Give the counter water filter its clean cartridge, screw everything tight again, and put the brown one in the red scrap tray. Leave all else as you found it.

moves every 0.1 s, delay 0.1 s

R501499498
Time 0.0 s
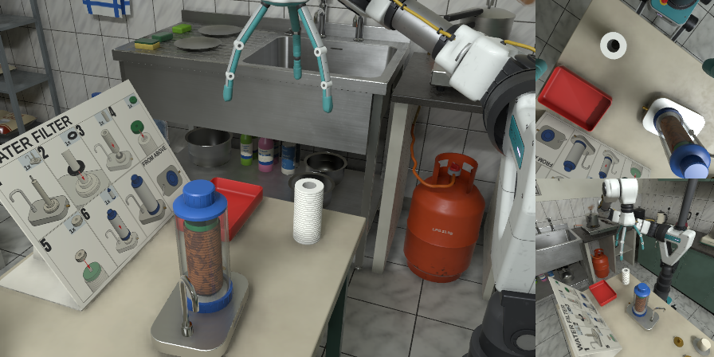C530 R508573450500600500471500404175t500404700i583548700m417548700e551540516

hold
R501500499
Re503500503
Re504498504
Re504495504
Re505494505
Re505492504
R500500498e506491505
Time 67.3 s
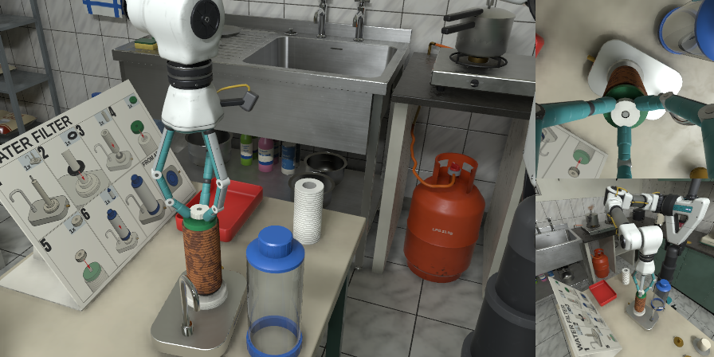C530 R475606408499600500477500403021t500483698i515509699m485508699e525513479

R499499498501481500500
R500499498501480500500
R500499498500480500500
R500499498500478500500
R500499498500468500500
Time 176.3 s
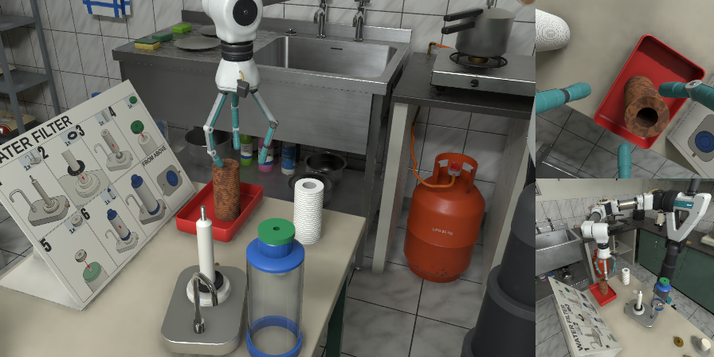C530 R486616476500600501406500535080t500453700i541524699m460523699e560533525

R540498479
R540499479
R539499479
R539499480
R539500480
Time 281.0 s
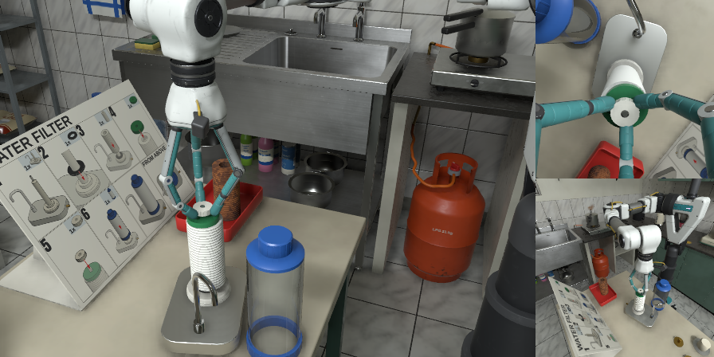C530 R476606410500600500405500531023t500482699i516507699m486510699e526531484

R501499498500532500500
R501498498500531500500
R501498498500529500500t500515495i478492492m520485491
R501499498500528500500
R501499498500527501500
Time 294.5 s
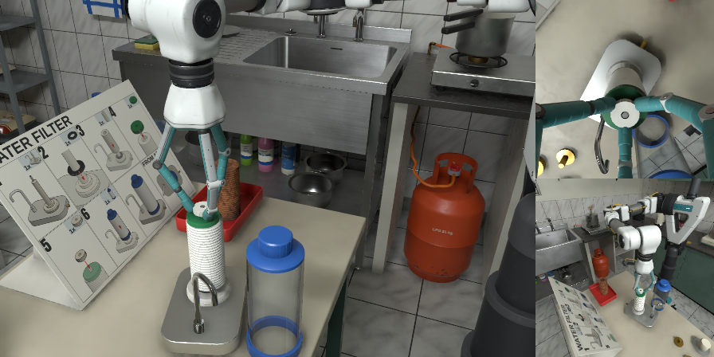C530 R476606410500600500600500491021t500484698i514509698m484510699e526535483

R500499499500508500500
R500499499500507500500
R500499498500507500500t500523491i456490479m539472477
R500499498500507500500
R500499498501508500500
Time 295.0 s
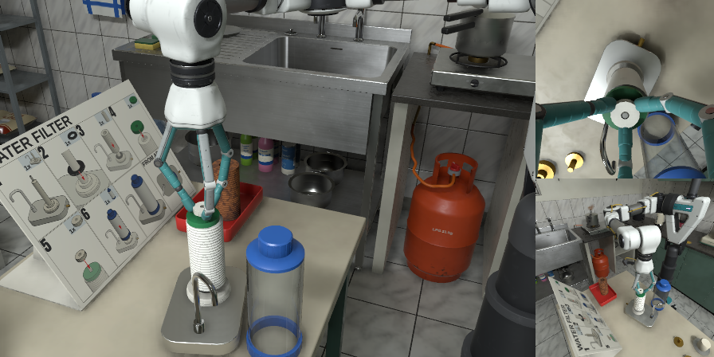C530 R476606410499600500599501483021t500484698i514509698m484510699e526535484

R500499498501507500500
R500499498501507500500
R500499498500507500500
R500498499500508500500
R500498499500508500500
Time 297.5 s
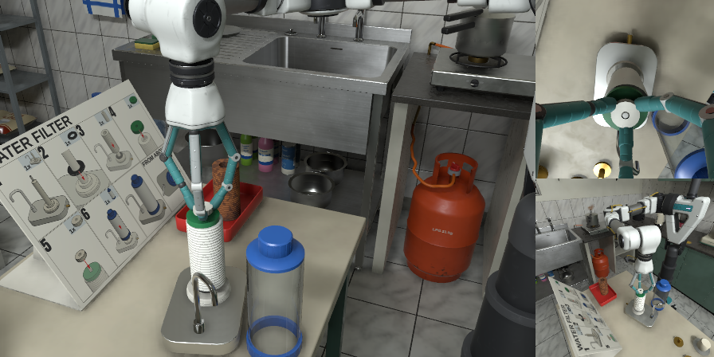C530 R476606410499600500589501454021t500484698i514510698m485511699e526535483

R500499499500504501500
hold
R500499499500503500500
R500499499500503500500
R500499499501504500500
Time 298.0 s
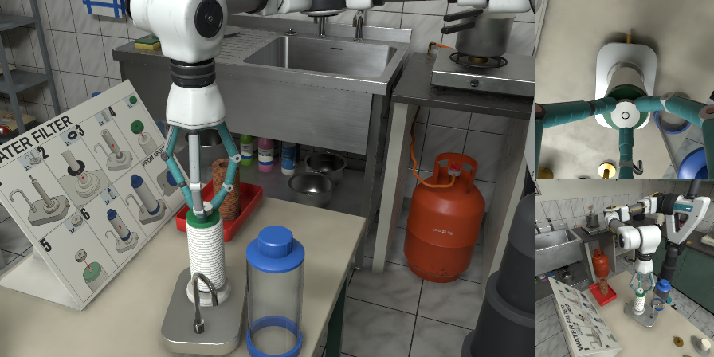C530 R476606410499600500587501451021t500484698i514509698m485511699e526536484

hold
R500499499501503500500
R500499499500503500500
R500499499500503500500
R500499499500504500500i456493480
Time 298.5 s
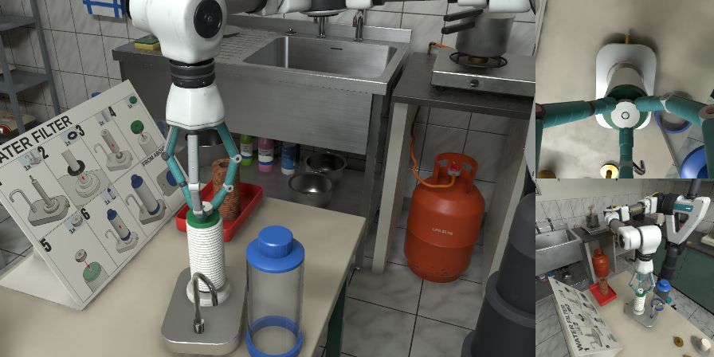C530 R476606410499600501586501449021t500484698i514509698m485511699e526535483

hold
R501499499500504500500
hold
R501499499500503500500
R501499498500503500500
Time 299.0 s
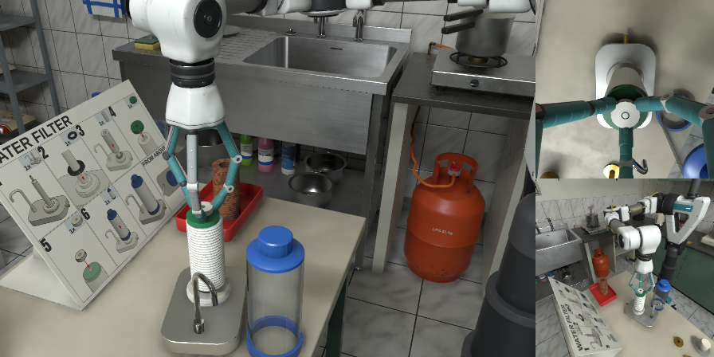C530 R476606410499600500584501446021t500484698i514510698m485511699e526536483

R501499498501504500500
R500499498501505500500
R500499498500506500500
R500499498500505501500
R500499498500505501500
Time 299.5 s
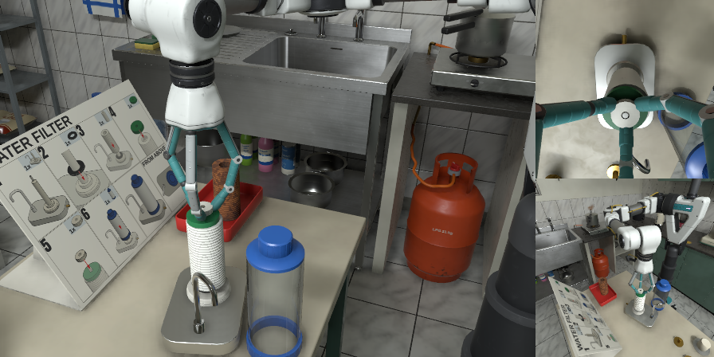C530 R476606410499600501582501443021t500484698i514509698m485511699e526536483

hold
R500499498500503500500
R500499498500503500500m538468476
R500499498500503500500
R501499499500500500500
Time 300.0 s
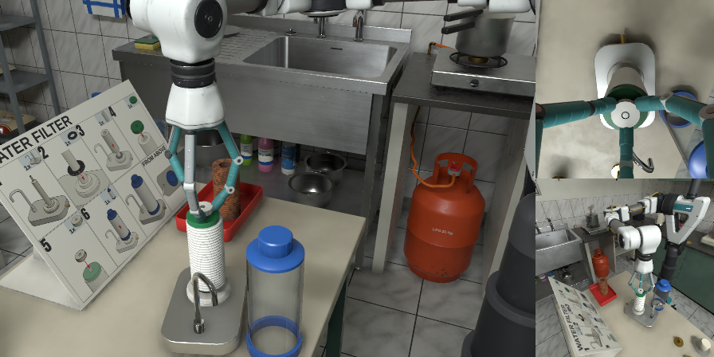C530 R476606410499600500580501440021t500484698i515509698m485511699e526536483

hold
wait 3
Rt500514495i473491489m527479486
R500499498t500503499i493499498m506495498
Rt500499500i500501500m499500500
Rt500499500i500502500m498501500
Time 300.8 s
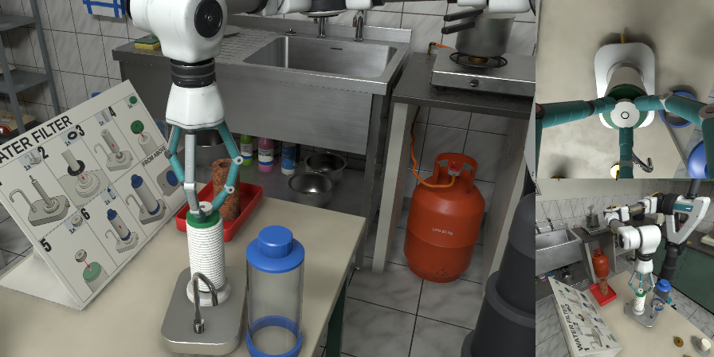C530 R476606410499600500580501440022t500483698i515509698m485511699e526536484

Rt500499500i500502500m498500500
Rt500498500i501502500m498500500
Rt500493500i505504500m494502500
Rt500490501i509506500m492503500
Ri508504500
Rt500495501i504502501
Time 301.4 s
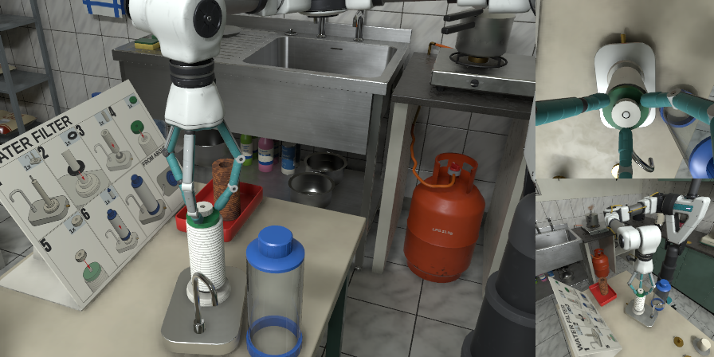C530 R476606410499600500580501440042t500474699i524514699m476515699e526536483

R501497499500497500500t500496500i502501500m497501500
R501490499500491500500t500492500i506503500m493503500
R501482499500484500500i506503500m494503500
R501476499500479500500t500495500
R501476498500479500500
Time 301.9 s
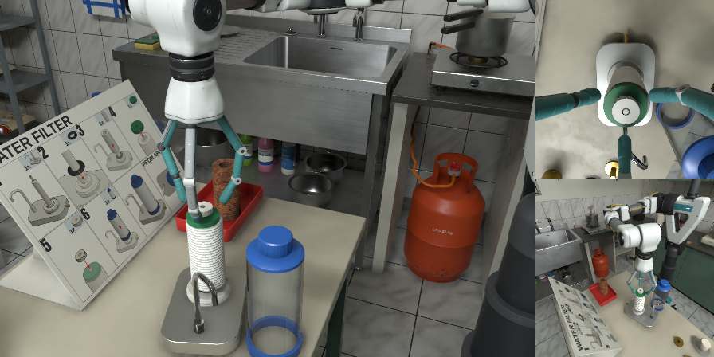C530 R476603410499600500585501448059t500464699i531518699m469518699e526535484

R502483499500484500500
hold
hold
R501498498
hold
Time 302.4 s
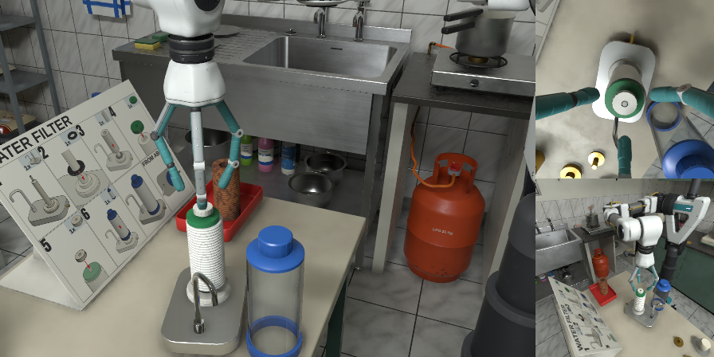C530 R476598410499600500593501463061t500463699i532519699m468518699e526531484

hold
R504498495501492500500t500496500i503502500m497502500
R508496493501484500500
R511495490500477500500m497502500
R513495489500474500500
R513495489500474500500
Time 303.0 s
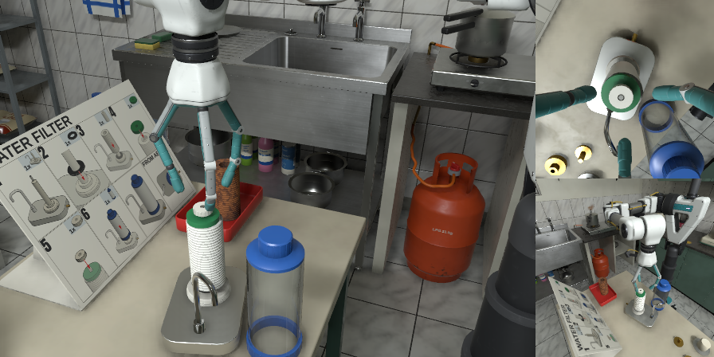C530 R478597409499600500598501478067t500459699i534520699m465520699e526531483

R514494488500473500500
R514494488500473500500e498502497
R514494487500473499500
R514495488500473499500
R513494489500473499500
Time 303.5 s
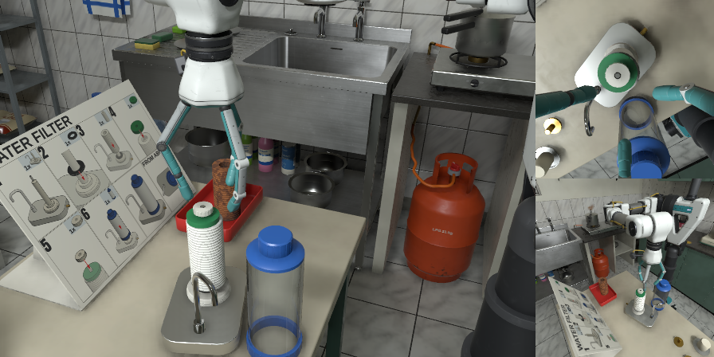C530 R483596404500600500599501514068t500459699i535520699m465520699e525531482

R513495489500473500500
R513495489500473500500
R513496488500473500500
R514497488500473500500
R515498487500473500500
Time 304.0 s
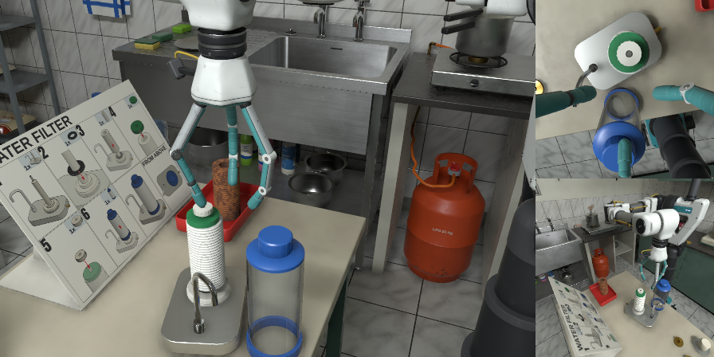C530 R488594401500600499588500548068t500459699i535520699m465520699e525530481

R516499487500473500500
R516499486500473500500
R516499486500473500500
R516499486500473500500
R516498486500473500500
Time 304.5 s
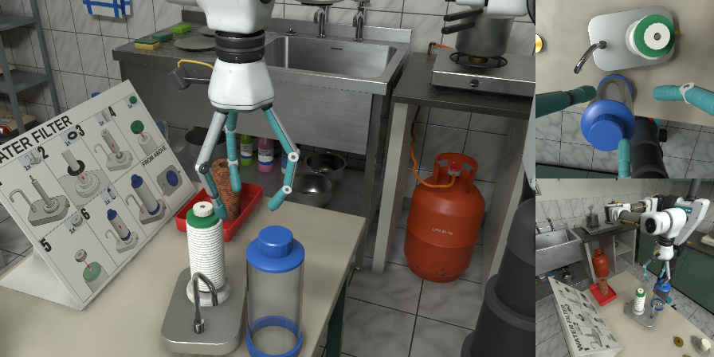C530 R494594396500600499565500576068t500459699i535520699m465520699e524530479

R517498486500473500500
R517497485500473500500
R516498486500473500500
R515499486501474500500
R512501489501475500500
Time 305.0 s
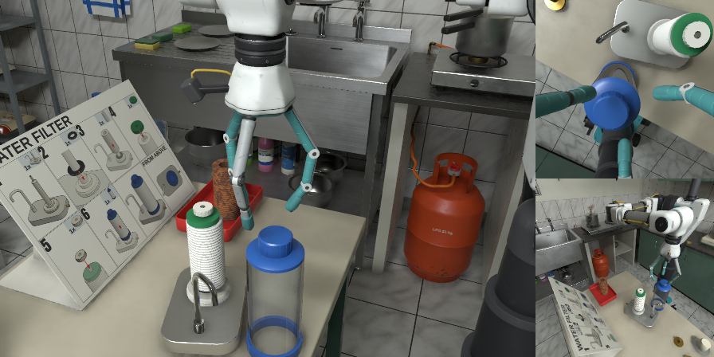C530 R499593392500600499537501593068t500459699i535520699m465520699e523530476

R510504491500476500500
R507506493500477499500
R507508494500478499500
R507508495500479500500
R507507495500480500500
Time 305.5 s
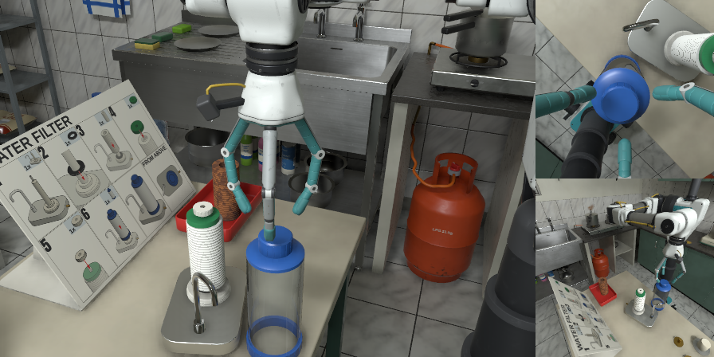C530 R503595389501600500502500600068t500459699i535520699m465520699e522530474

R506504496500485500500
R504502497
hold
hold
hold
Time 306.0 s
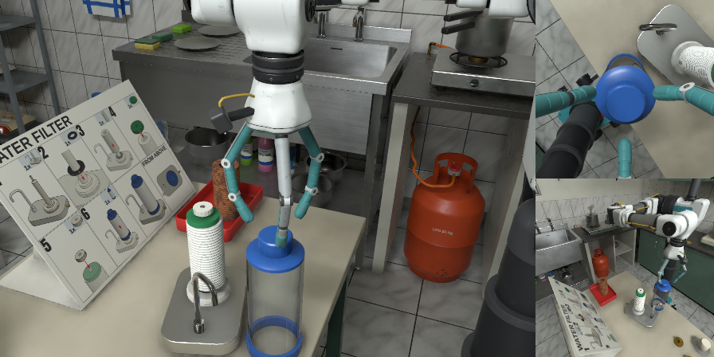C530 R504597388501600500486500599068t500459699i535520699m465520699e522531474

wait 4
R500500499
hold
hold
R501502500500496500500t500502500i497498500m503498500
R502505500500491500500t500509499i489493498m511493498
R502507500500488500500t500503500i496498500m504498500
R502509500500486500500t500510499i489494498m511494498
R501510499500486500500t500497501i505503501m495503501
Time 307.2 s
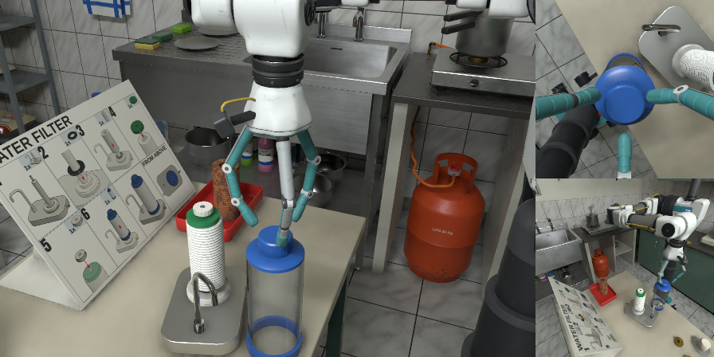C530 R504598388501600500480500598052t500466699i527516698m473516698e522532474

R501511498500487500500
R501511498500487500500t500495501
R501511498500488500500
R501508498500491500500
hold
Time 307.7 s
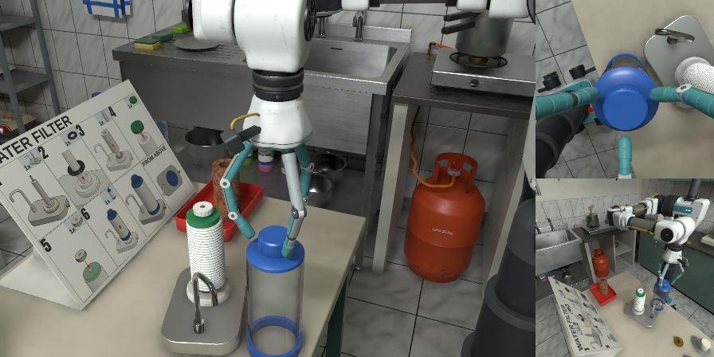C530 R504603388501600500463500593061t500463700i532518699m468519699e523534474

hold
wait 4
R501499498
Rt500503500i498499500m502499500
Rt500505500i496498500m504498500
R501499498t500505500
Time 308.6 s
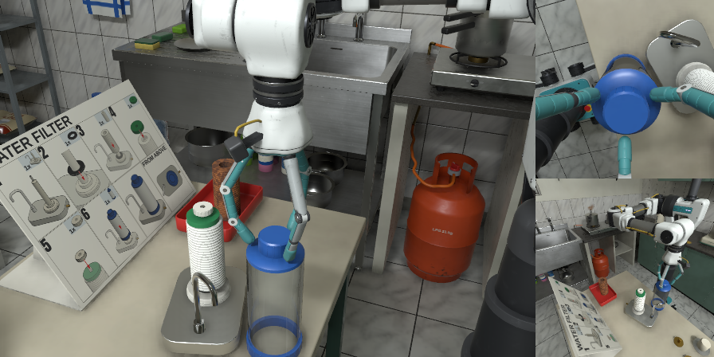C530 R504604388501600500459501591059t500465700i531518699m469518699e523535474

Rt500505500i496498500m504498500
Rt500505500i496497500m504498500
Rt500505500m504498500
Rt500505500i501500500m504498500
Rt500501500i501500500m504497500
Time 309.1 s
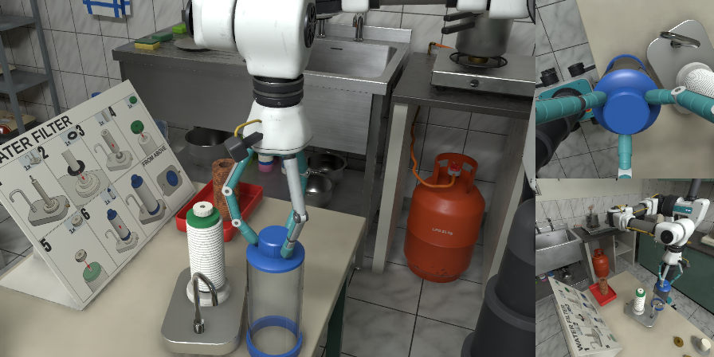C530 R504604388501600500459501591046t500472700i527516699m474515699e523535474

hold
Rt500513496i484491496m514491496
Rt500527491i468482489m529483489
Rt500537486i457475481m542476480
Rt500534487
Rm541475480
Rt500532488i458474481
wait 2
R500494498
R500489498
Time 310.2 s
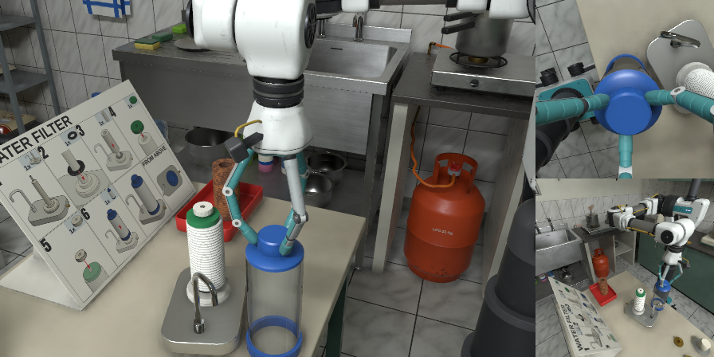C530 R504604388501600500459500591040t500477698i525515699m477514699e523535474

R500484498
R501480499500498500500
R502471499500492501500
R503462500500485501500
R502455499500479500500
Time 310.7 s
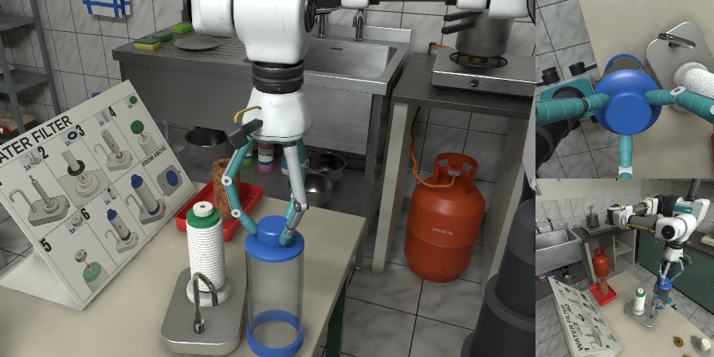C530 R504599388501600500457501590040t500477698i525515699m477514699e522532474

R501453499500476500500
R500452500501475500500
R499452500500475500500
R500451500500475500500e503465500
R500451499500475500500t500531489i457475480e504461500
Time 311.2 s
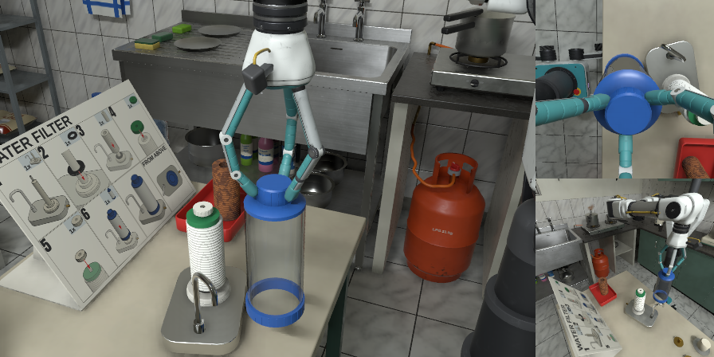C530 R504581388501600500432500573040t500477698i525515699m477514699e522523474

R501451499500475500500
R500451500500475500500e506462498
R496452502500474500500e508462500
R490453506500474500500
R486454509500474500500m542475479e511463503
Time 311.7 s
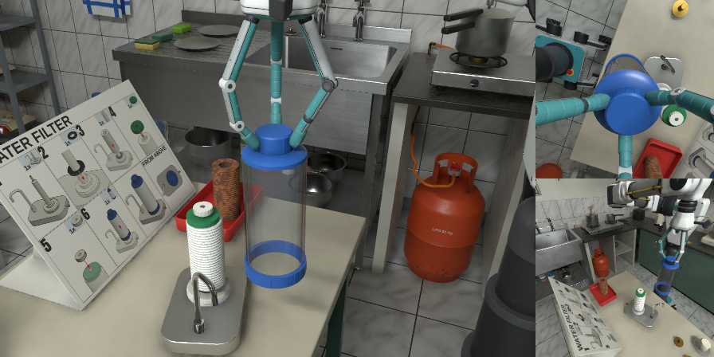C530 R503563389501600500411501546040t500477698i525515699m477514699e524508473

R484457511500474500500e511467503
R480467514501475501500
R477479517501476501500e508483507
R473487521501476500500e508487509
R470489523500476500500
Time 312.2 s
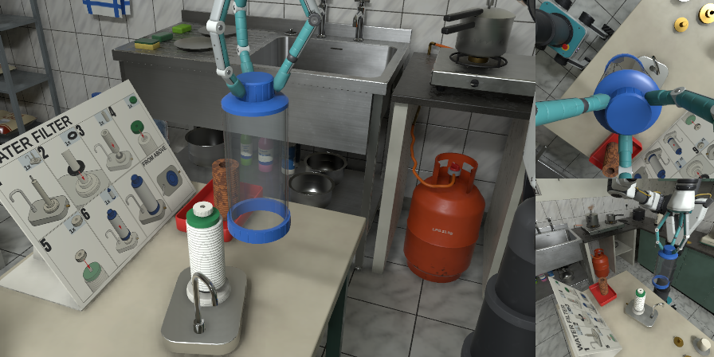C530 R497549394500600500401500514040t500477698i525515699m477514699e528497474

R469489524500476500500
R469490522500477501500
R472493520500480501500
R474498518501483501500
R477501516501485500500
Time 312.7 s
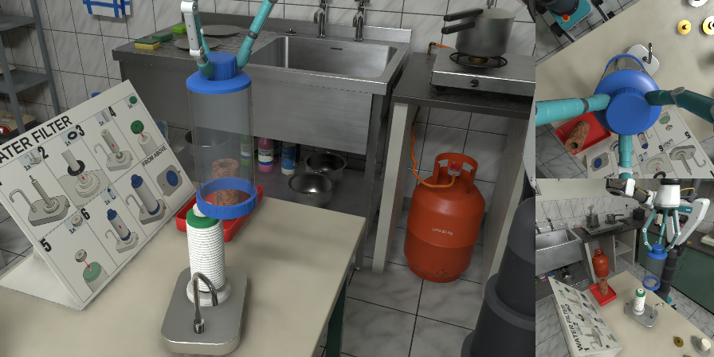C530 R486546402500600500401500485040t500477698i525515699m477514699e529495477

R479504515501487500500
R484505511500490500500
R490507508500493501500
R494506505500495501500
R497506504500496501500
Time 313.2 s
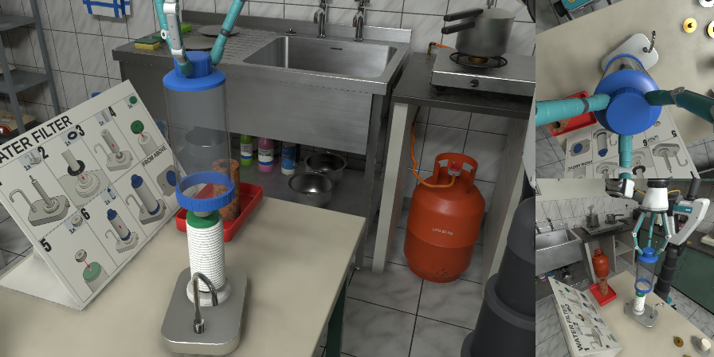C530 R477547408500600501405501467040t500477698i525515699m477514699e529498478

R498503502
R499501501t500530490m543476479
hold
hold
hold
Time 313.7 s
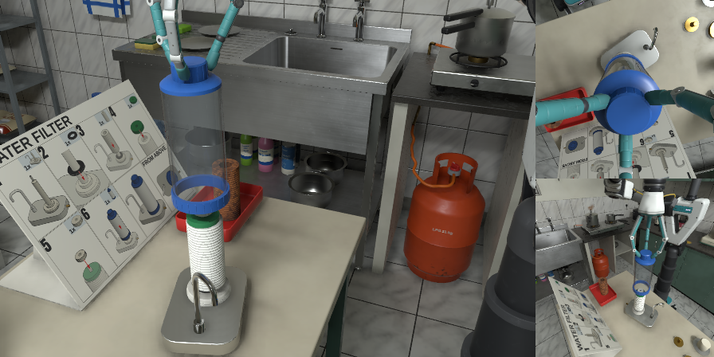C530 R475550410500600500407500463040t500477698i526515699m478514699e529499479

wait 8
R502498498
hold
hold
hold
R501500499
R501503499t500529490i456476479m542475478
R501505499
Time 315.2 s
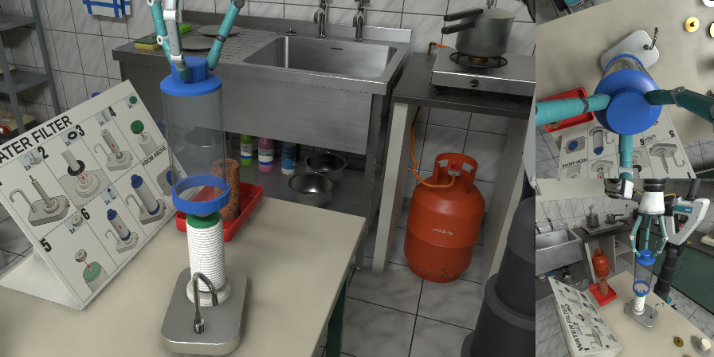C530 R475550410500600500407500463040t500477698i526515699m478514699e529499479

R502505499
R502505499
R503506499
R502509499
R502513499
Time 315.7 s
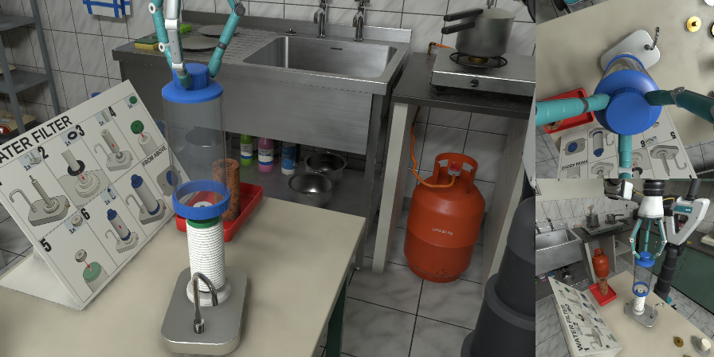C530 R476552411500600500407500464040t500476698i525515699m477514699e529500480

R502515498
R502516498
R502517498
R502518499
R501518499
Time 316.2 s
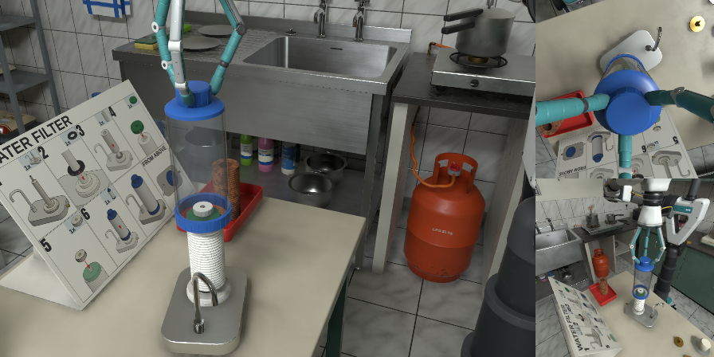C530 R476559411500600501407500463040t500476698i525515699m477514699e528503481

R500518499
R500520498
R500523498e499511503
R501527499
R500528500
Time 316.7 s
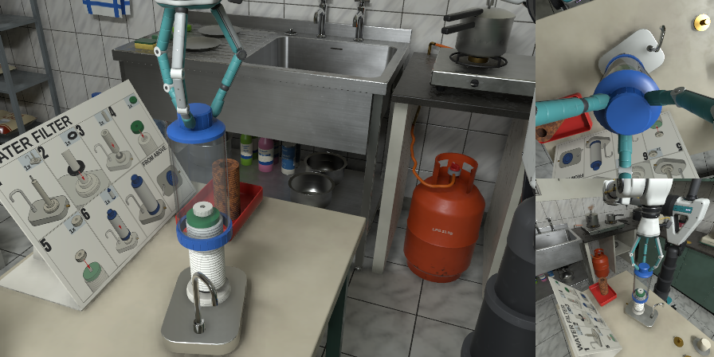C530 R476567411500600500407500463040t500476698i525515699m477514699e528508482

R501528500
R501528499
R501528498
R501527497t500529491m544476478
R501527497
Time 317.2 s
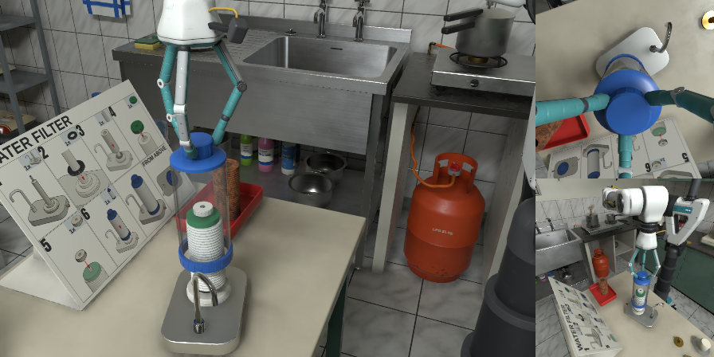C530 R476579411500600501407500463040t500476698i525515699m477514699e527513484

R502525498
R501521498
R501516499
R501512499
R501509498
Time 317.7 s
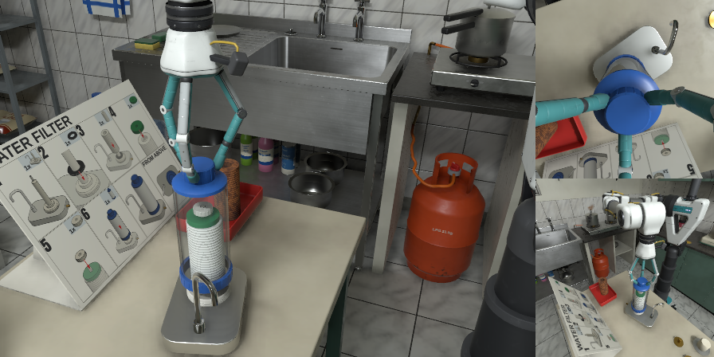C530 R476589411500600501407500463040t500476698i525515699m477513699e527518484

R501506498
hold
hold
hold
hold
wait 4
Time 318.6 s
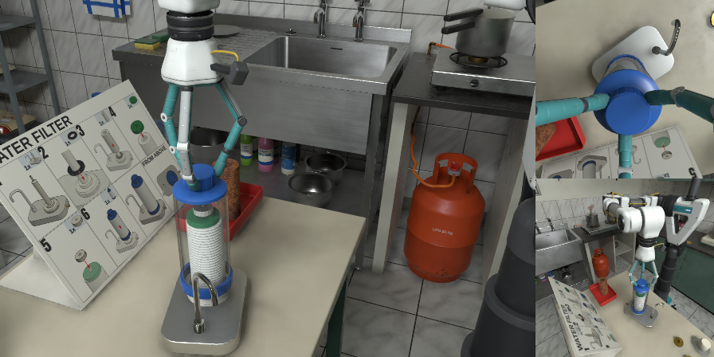C530 R476591411500600500407500463040t500476698i525515699m477513699e526520484

R502498499
R502499499
R503499499
R503500498
R503500498
R502501499
R502501499
R501501499
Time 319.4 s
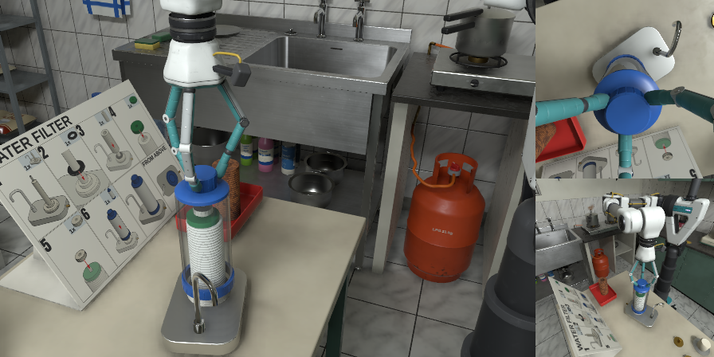C530 R476592410500600500407500463040t500476698i525515699m477513699e527520485

hold
R500500499
R500500499
hold
R501500498
